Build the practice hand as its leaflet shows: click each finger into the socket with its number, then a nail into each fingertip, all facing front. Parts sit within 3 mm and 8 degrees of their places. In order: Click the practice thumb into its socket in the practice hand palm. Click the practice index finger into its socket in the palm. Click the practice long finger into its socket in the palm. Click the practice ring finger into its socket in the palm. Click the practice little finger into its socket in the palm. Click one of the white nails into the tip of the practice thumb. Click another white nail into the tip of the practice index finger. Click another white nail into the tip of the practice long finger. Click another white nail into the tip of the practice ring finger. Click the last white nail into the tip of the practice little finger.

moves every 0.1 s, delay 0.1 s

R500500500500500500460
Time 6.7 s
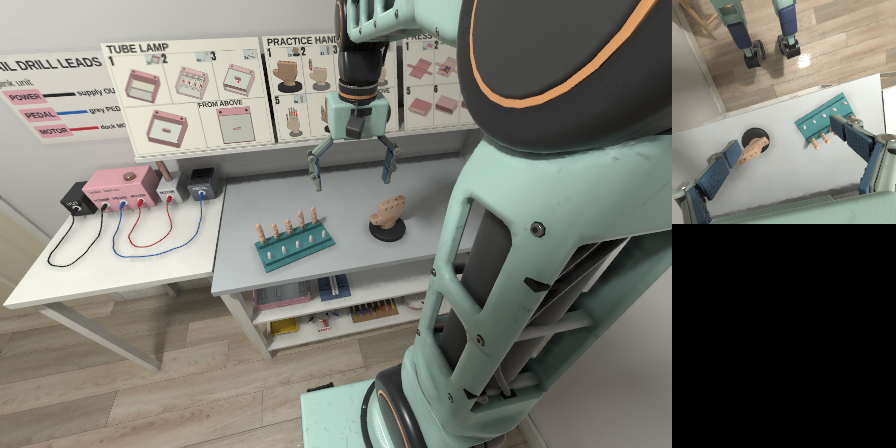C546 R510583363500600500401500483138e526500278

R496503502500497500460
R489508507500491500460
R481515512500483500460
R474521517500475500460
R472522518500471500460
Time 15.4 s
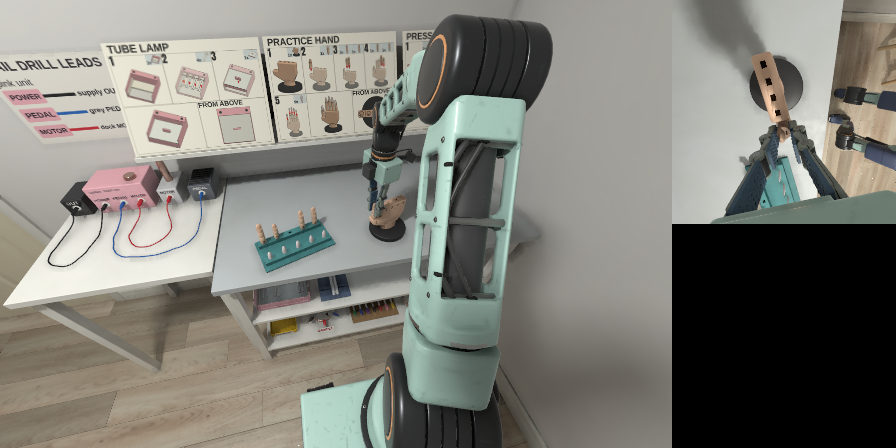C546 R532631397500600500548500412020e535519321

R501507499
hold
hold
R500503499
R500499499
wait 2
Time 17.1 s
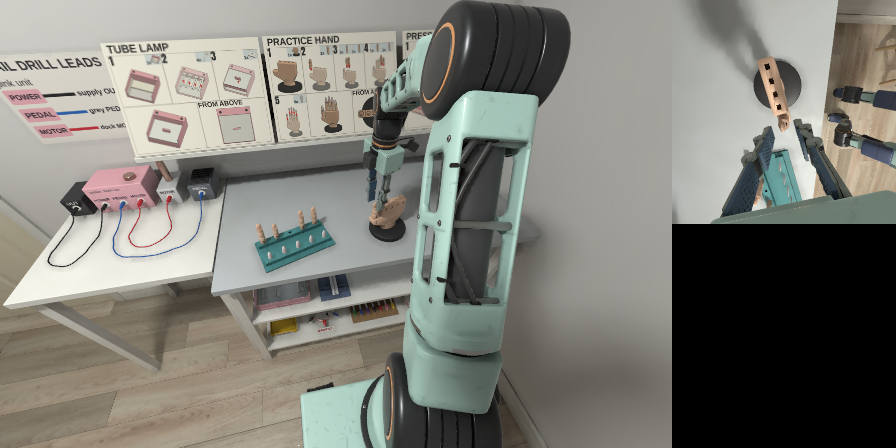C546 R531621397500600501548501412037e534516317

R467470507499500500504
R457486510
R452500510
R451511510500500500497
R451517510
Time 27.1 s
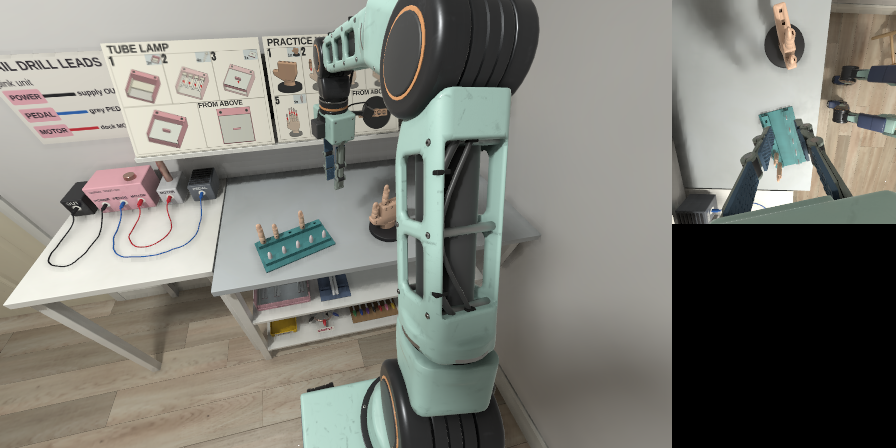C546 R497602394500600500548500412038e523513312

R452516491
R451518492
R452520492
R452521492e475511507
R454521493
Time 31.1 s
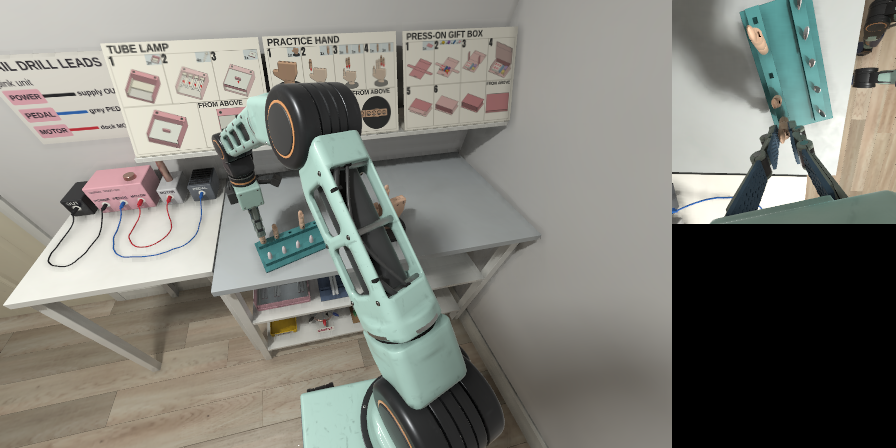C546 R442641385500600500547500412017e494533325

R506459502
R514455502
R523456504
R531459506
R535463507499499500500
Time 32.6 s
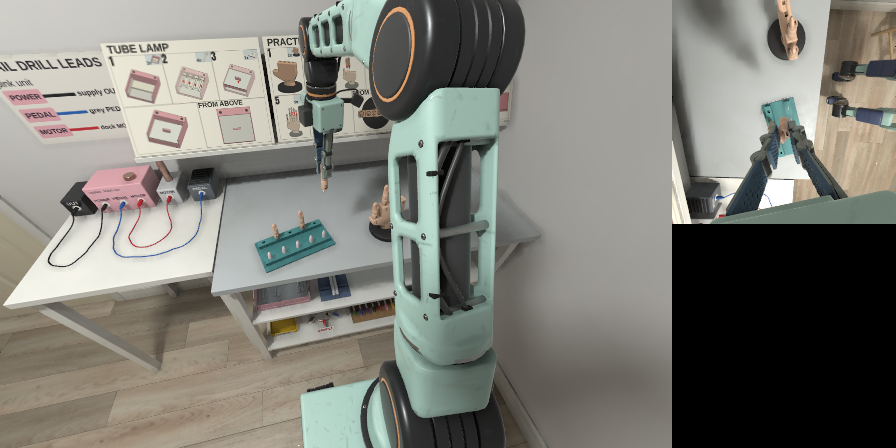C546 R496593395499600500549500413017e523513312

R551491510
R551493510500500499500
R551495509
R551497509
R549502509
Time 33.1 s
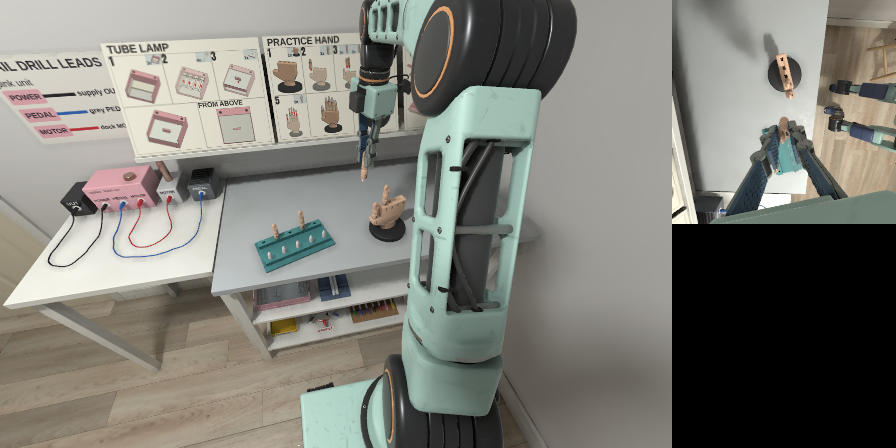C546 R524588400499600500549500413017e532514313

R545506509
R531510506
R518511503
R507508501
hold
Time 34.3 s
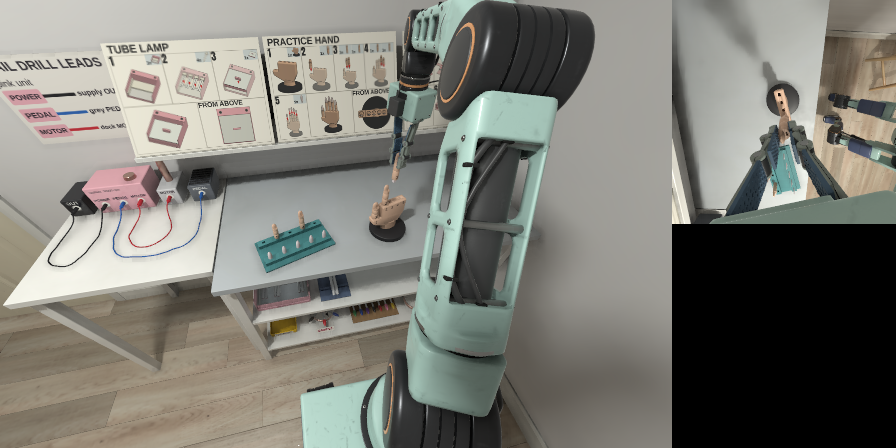C546 R544592404500600500549500413017e539516316

R500529501
R500536500
R500534499e498503504
R500526499
R500518500
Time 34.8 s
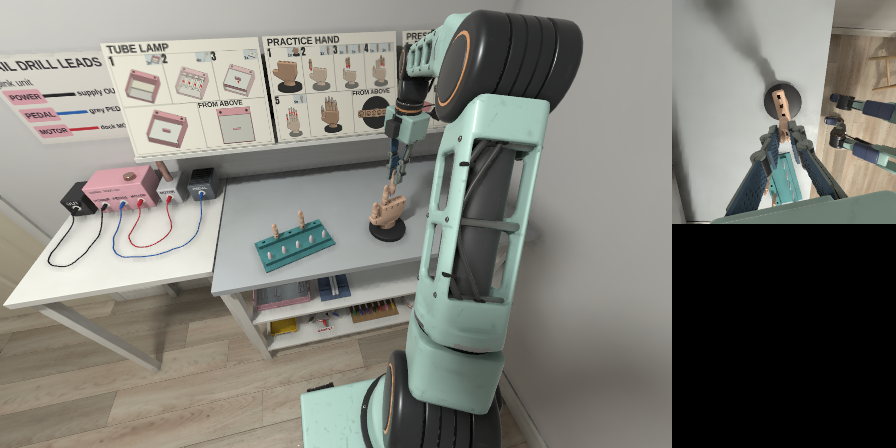C546 R544607404500600499549500413017e539518319

R501511500
R500506500
hold
R500500500
hold
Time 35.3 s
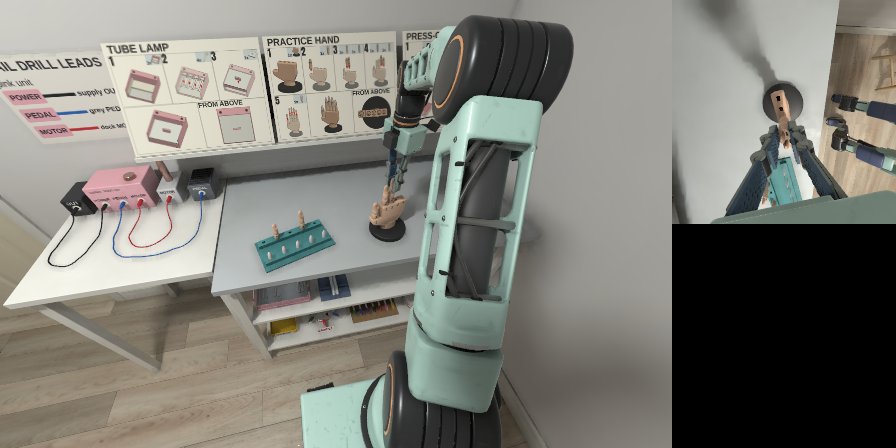C546 R544613404500600500549500413017e539519320

hold
R500503500
R500506500
R500508500
R500506500
R500505500
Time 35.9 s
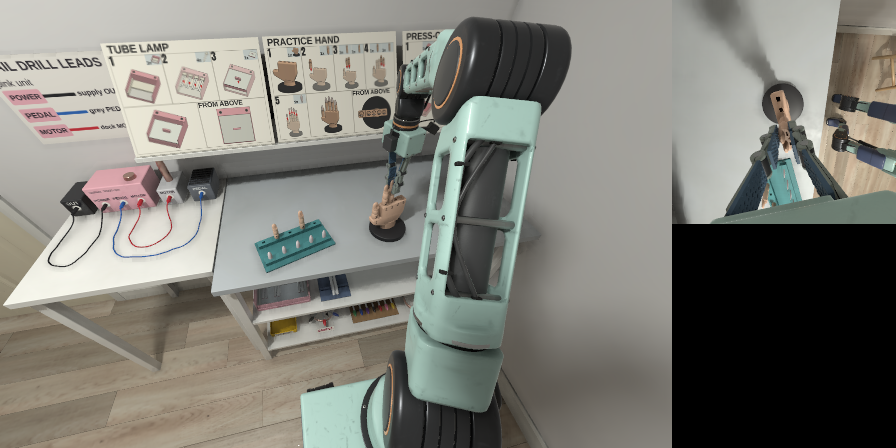C546 R544615404500600500549500413018e539519321

hold
hold
R500501500
R500499500
R500498500
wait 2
R500498500500500500517
hold
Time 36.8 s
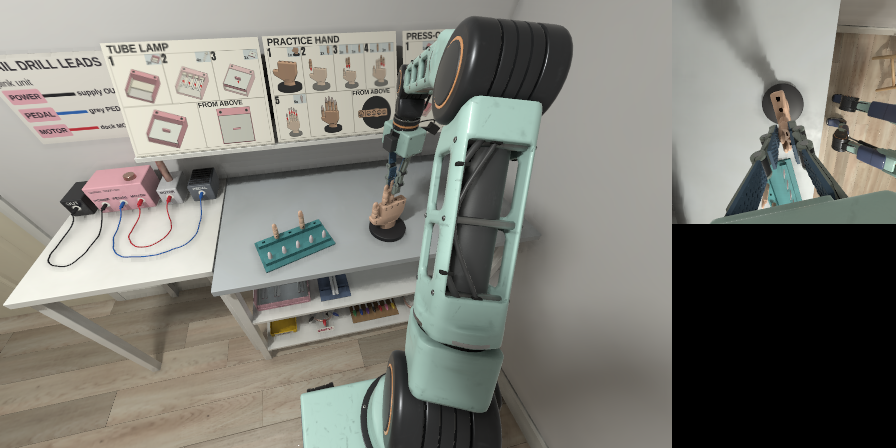C546 R544615404500600500549500413017e539519320

hold
hold
hold
hold
R500496500
R500487500
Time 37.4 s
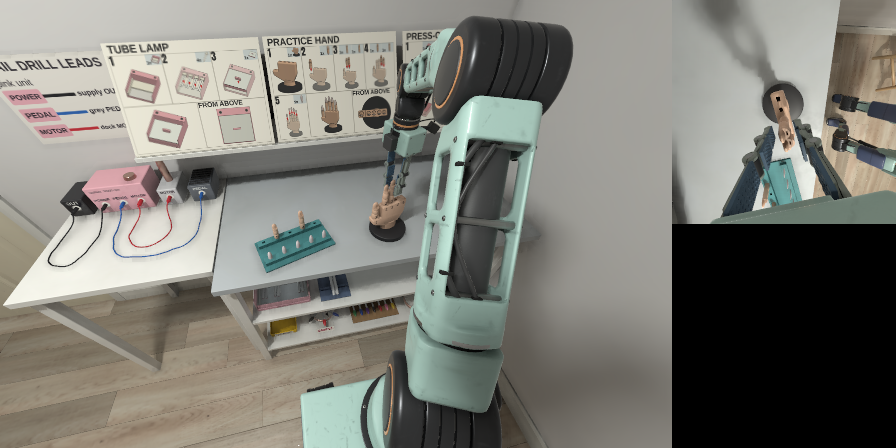C546 R544614404500600500549500413035e539519320

R497474500
R492462500
R480463499
R465474499
R454489499500500500503
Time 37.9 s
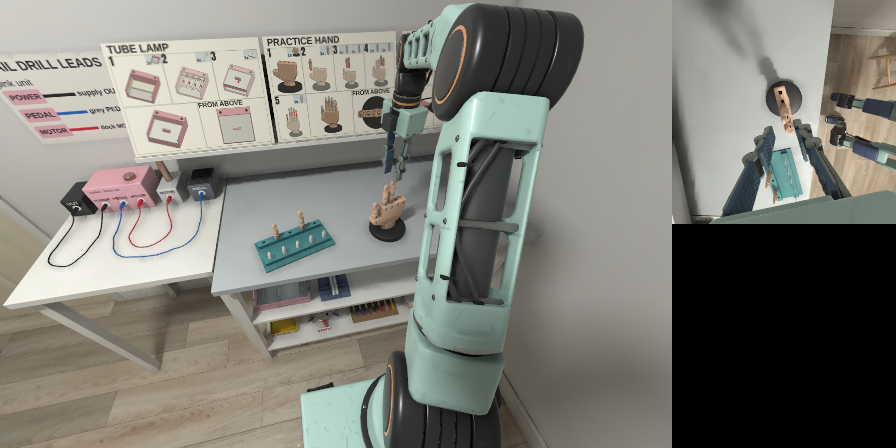C546 R540600404500600500549500413035e537517317

R450501499
R450510498
R451517498
R452520498
R453522499500501500500
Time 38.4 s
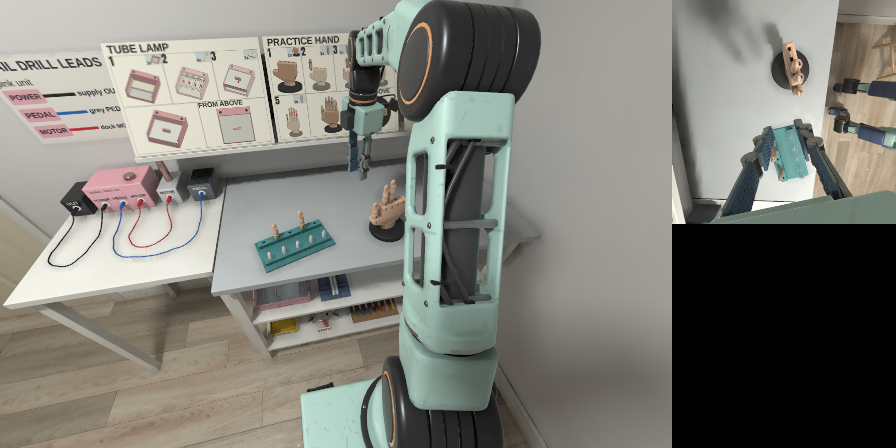C546 R514601403500600500549500413038e528517317

R454524498
R455527498
R457528498
R457530499
R460531499
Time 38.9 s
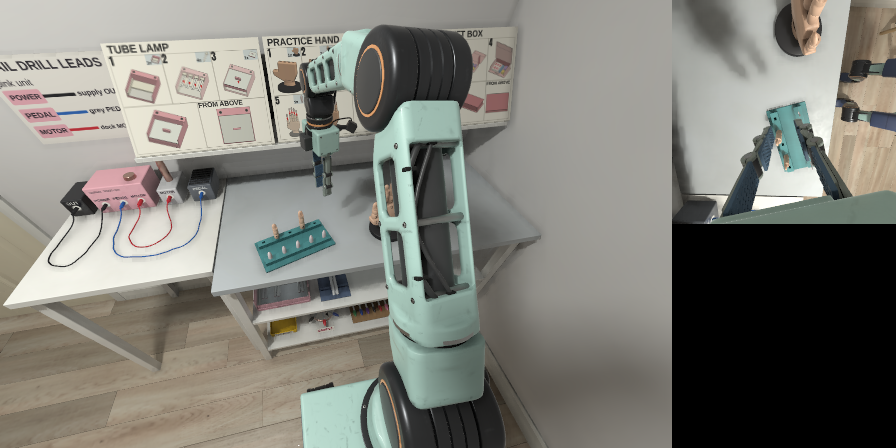C546 R489614402501600500548500412038e518522323

R464533499
R474529499
R484523499
R493514500
R498507500
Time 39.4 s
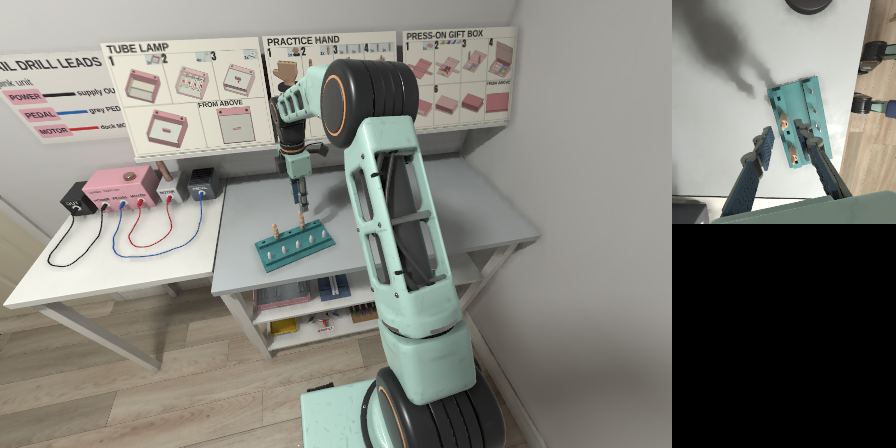C546 R473630401501600500548500412038e510529328

R500501500
hold
hold
hold
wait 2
R500506500
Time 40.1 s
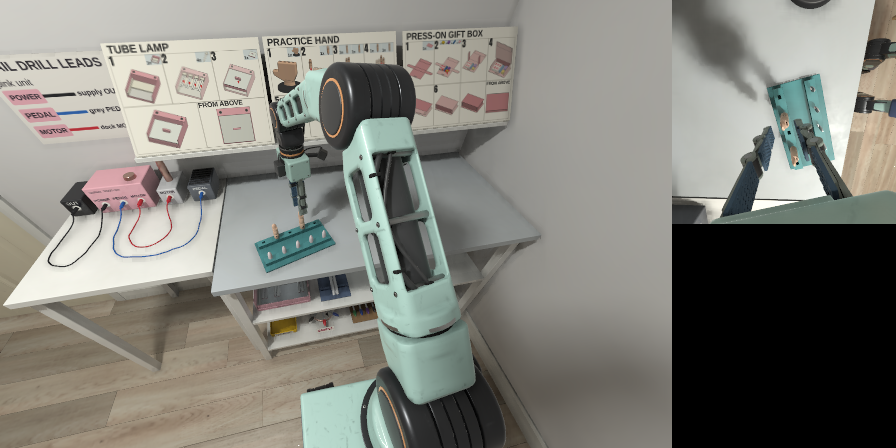C546 R473632402500600500548500412038e509530329

R500514500
R500521499
R500524499
R500520500
R500513500
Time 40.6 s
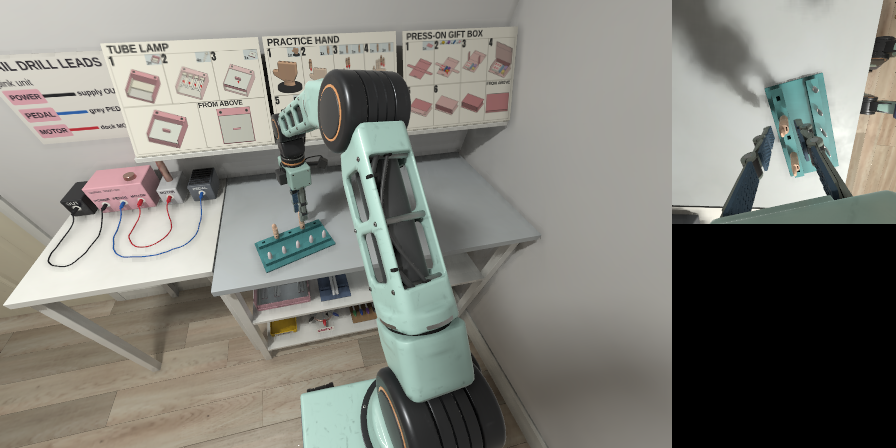C546 R473640401500600500548500412038e509532331

R500506500
hold
hold
R501500500500501500462
hold
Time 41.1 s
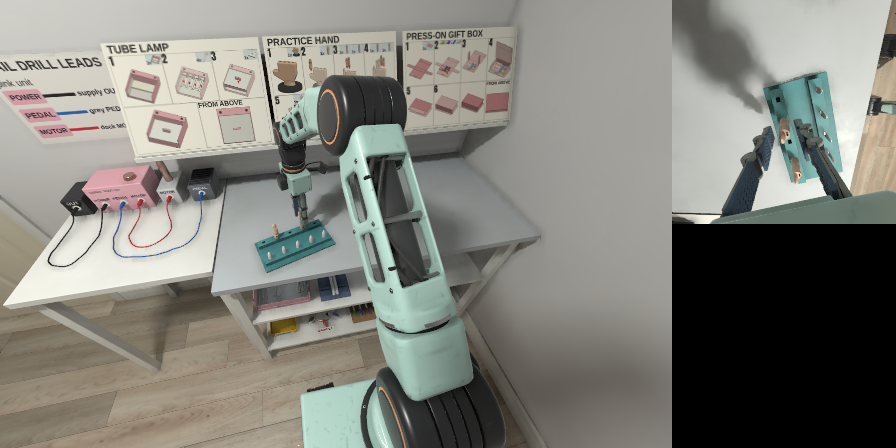C546 R472643401500600500548500412038e508534332

R500500500
hold
hold
hold
hold
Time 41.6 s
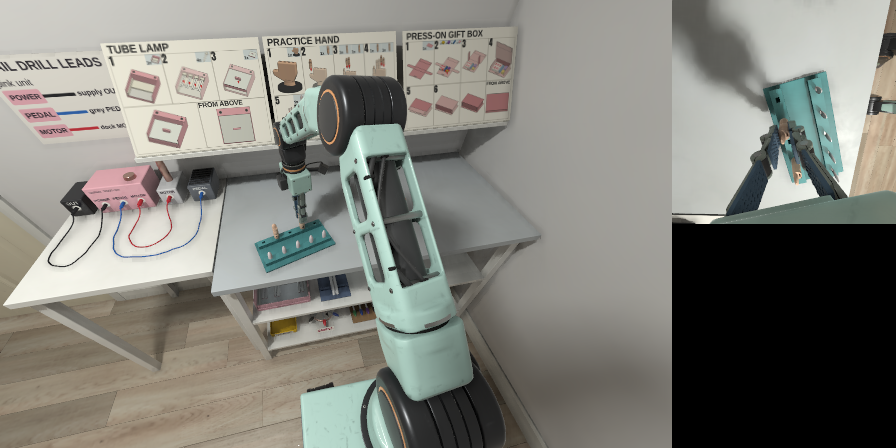C546 R473643401500600500547500412017e508534332

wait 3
R500492500
R501483500
R503470500
R507460501
R514455502e508484486
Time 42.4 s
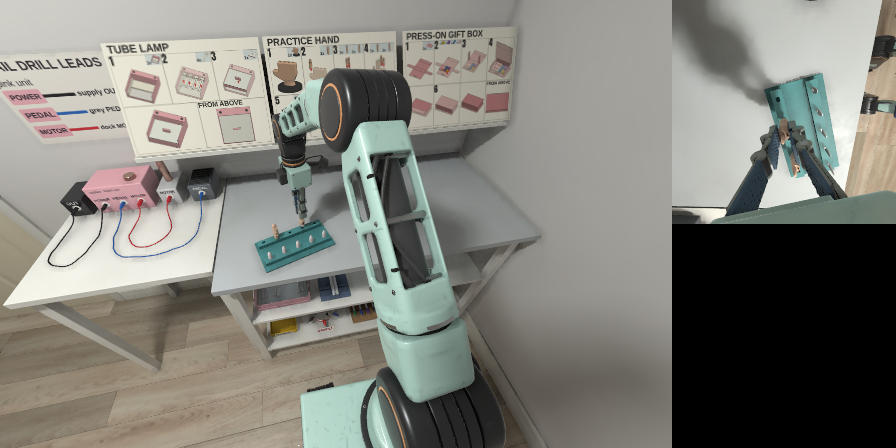C546 R473636401500600500547500412017e510531330

R522455502e511484486
R530457502e515484487
R535461502
R538464503499499500500
R540467503
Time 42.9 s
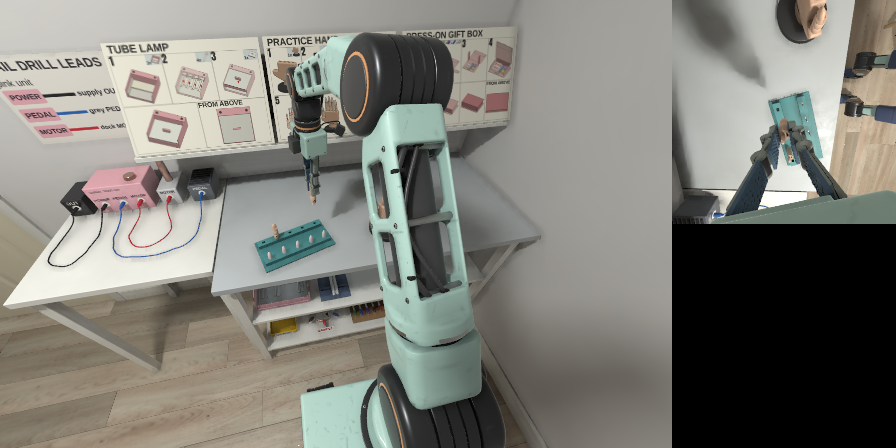C546 R486613402500600501547501412017e517522322

R542470503
R543472503
R546474503
R546476504
R546479504
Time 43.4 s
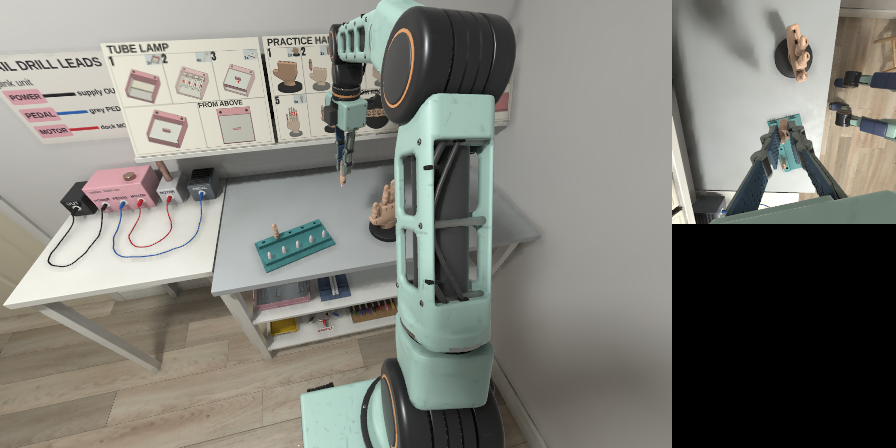C546 R510596404500600500548500412017e526517318

R548481504
R550484503
R551488503
R549496504
R545504503
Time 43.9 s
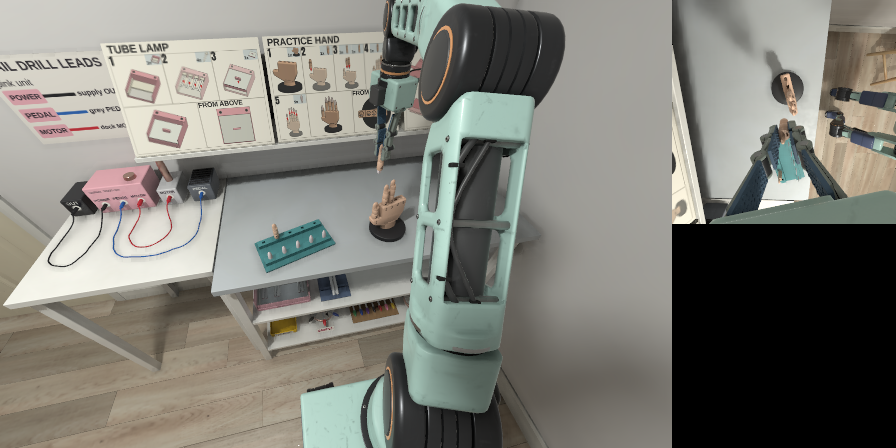C546 R536586406499600500548500412017e535517318

R530512502
R514514501
R503510501
hold
R500500500
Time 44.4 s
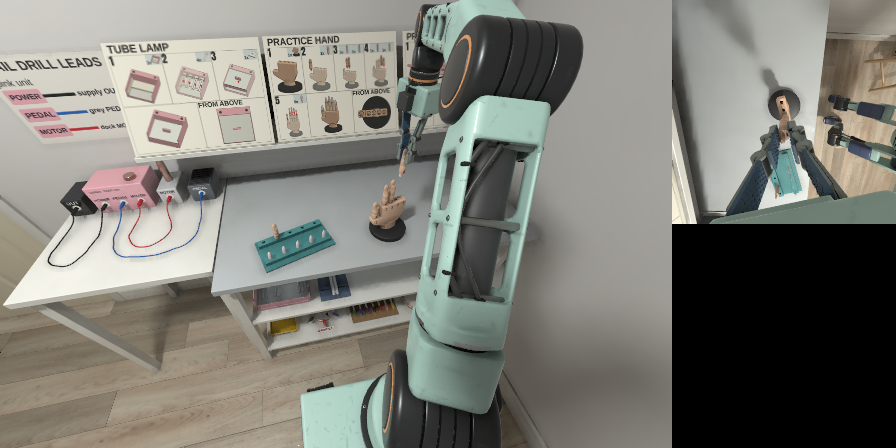C546 R549591407500600500548500412017e541519320

hold
hold
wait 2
R500509500
R500520500
R500533500
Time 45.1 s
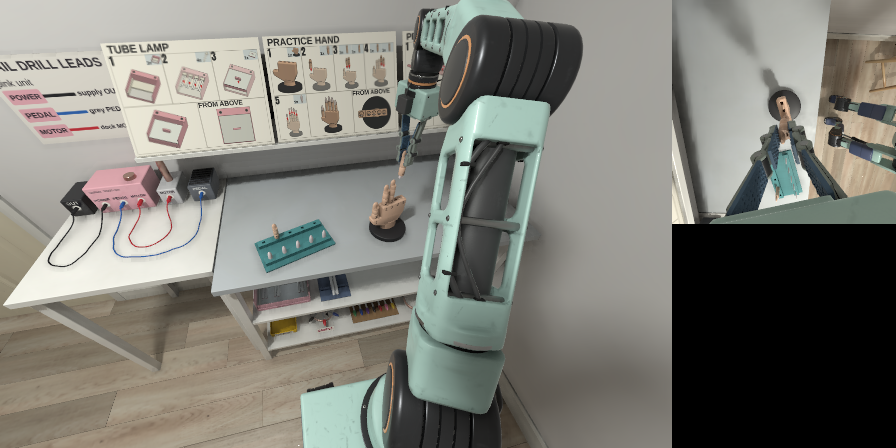C546 R549594407500600500548500412017e541519320

R500539500
R500537500
R500530500
R500521499
R500513500
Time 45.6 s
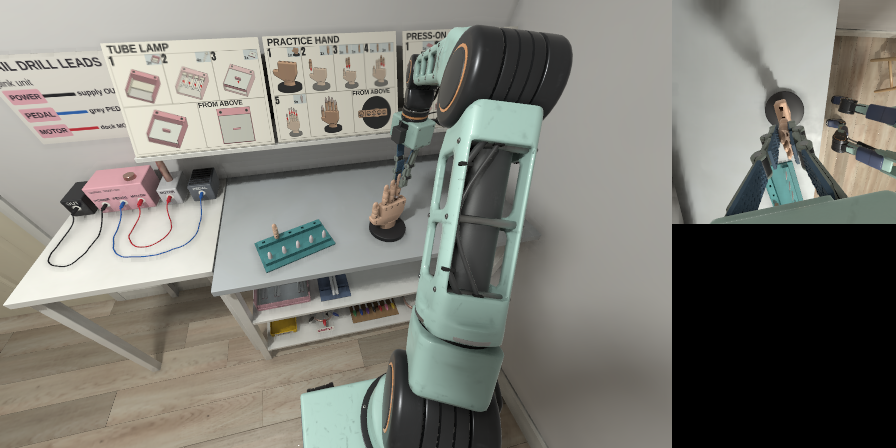C546 R549612407500600499548500412017e541521322

hold
R500501500
hold
hold
R500503500
R500507500
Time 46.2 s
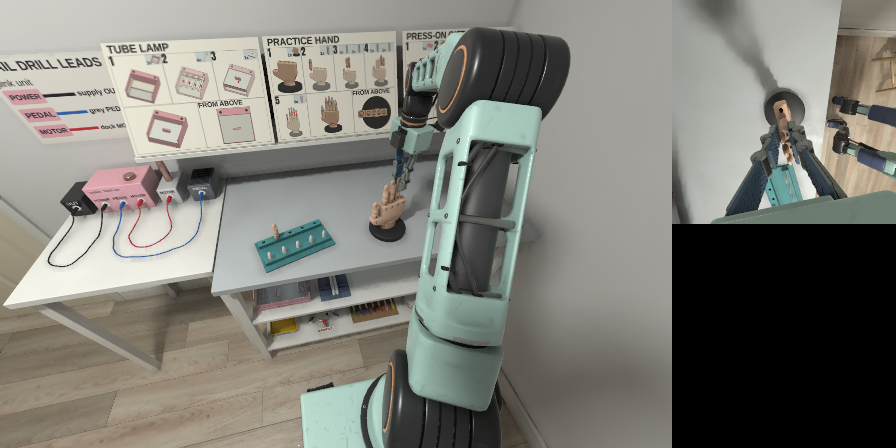C546 R549614407500600500548500412017e542522323

R500508500
R500506500
R500505500
hold
hold
R500501499
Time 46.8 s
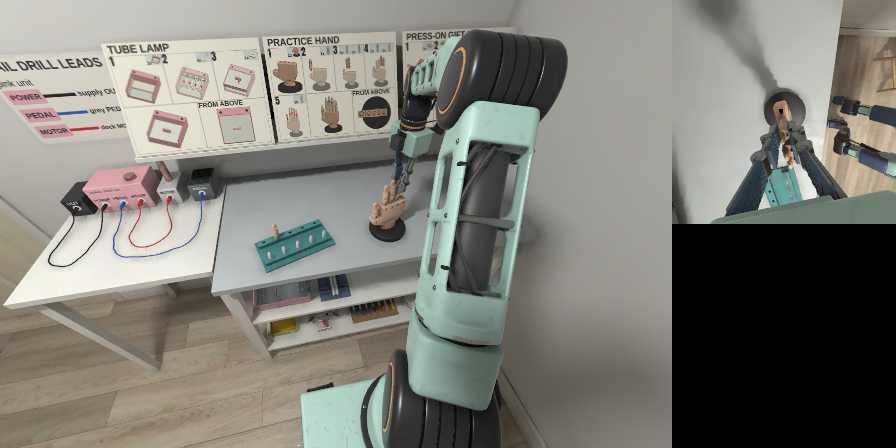C546 R549616407500600500548500412017e542522323

R500499499
R500498499
hold
hold
R500498500500500500517
hold
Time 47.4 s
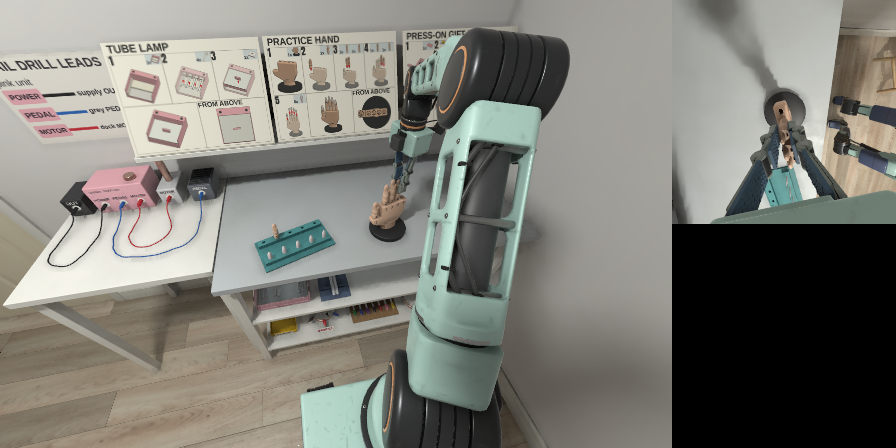C546 R549616407500600500548500412017e542522323

hold
hold
hold
hold
R500495500
R500485500
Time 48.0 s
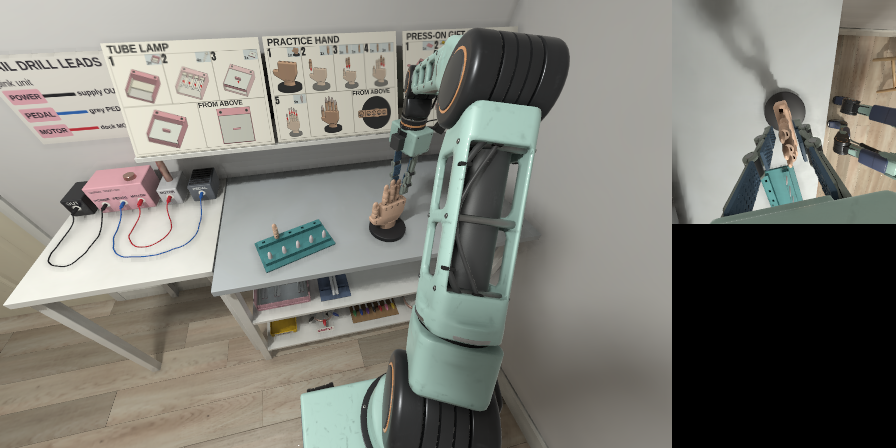C546 R549616407500600500548500412034e542522323

R497472499
R492460499
R481458497
R467464495
R456479493500500500504
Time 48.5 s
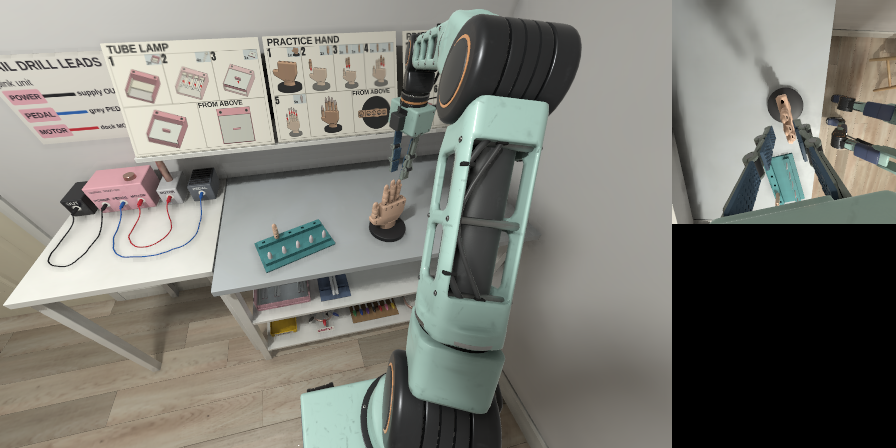C546 R545600406500600500548500412034e539518319

R449492492
R447503491
R446509491
R448513491
R450516491
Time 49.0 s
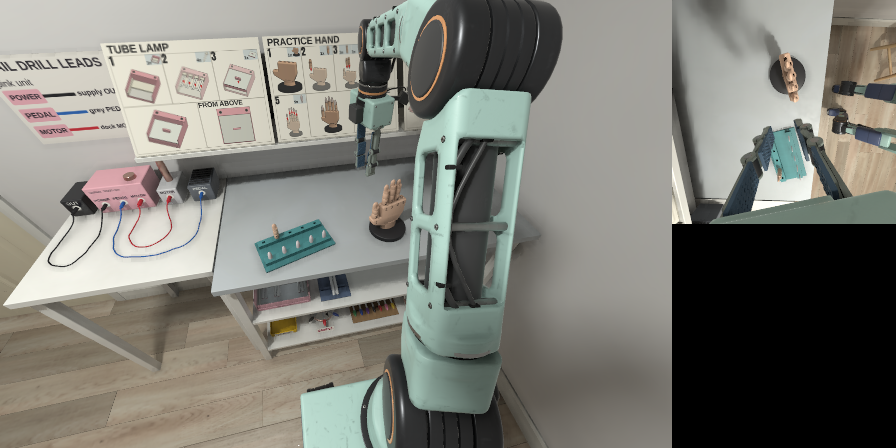C546 R519596402500600501548500412038e530515315

R450519491
R450520492
R451522492e478506505
R452524492
R453525492
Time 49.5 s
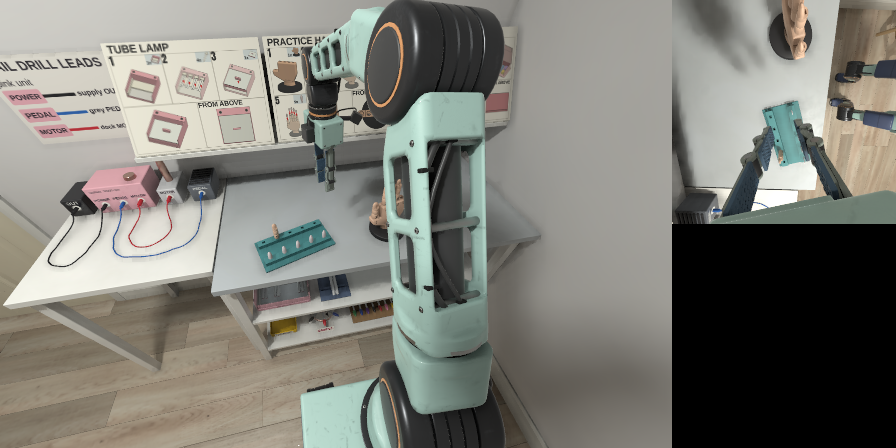C546 R491606397500600500548500412038e520517316

R454527492
R454529492
R455530492
R458531493
R461533494
